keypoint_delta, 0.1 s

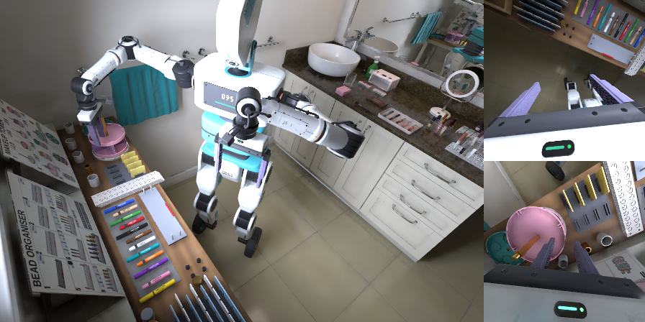R -555 826 957, 0 100 0, 2 0 -100, 50. L 53 608 585, 0 100 0, -92 0 40, 128. Base. Camera 961, 7 68 73, 99 -10 0

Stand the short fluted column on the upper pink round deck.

R500451500509500499490500500 L500500500 B500500500
